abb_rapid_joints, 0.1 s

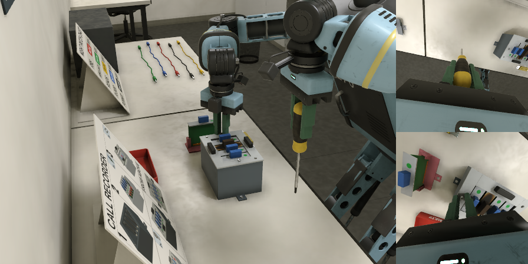R joints 110 23 -87 100 -95 92 36, 478 -65 117, 0 0 -100, -65 76 -1, 14. L joints 136 60 -85 110 -72 108 -126, 435 313 312, -1 0 -100, 1 -100 0, 29. Torso joints 415. Base. Camera 794 965 702, -20 -85 -48, -97 25 -4
T_ROB_R: MoveAbsJ [110.3,23.3,-87.0,100.1,-95.1,91.9,36.2], vmax, fine, tool0;
T_ROB_R: g_MoveTo 14.5;
T_ROB_L: MoveAbsJ [136.2,60.3,-84.6,109.8,-71.7,108.1,-126.5], vmax, fine, tool0;
T_ROB_L: g_MoveTo 28.8;
Set_torso [415.0];
Set_base [0.0,0.0,0.0];

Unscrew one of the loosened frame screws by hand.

T_ROB_R: g_MoveTo 13.0;
T_ROB_L: g_MoveTo 0.0;
Set_base [0.1,0.0,0.0];
